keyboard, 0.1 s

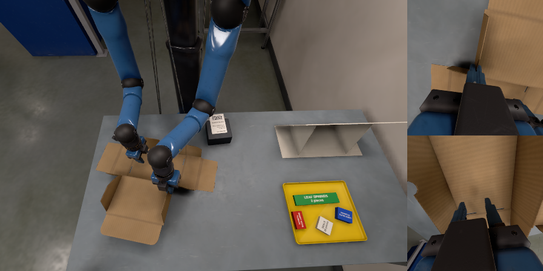R -277 842 323, 1 100 -1, -18 -1 -98, 45. L -123 769 152, 3 97 -26, -98 7 17, 2. Base. Camera 894, 1 89 46, 100 -2 0

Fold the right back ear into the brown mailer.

R> a18 r12 s14 k1 l1 x15 L> x2
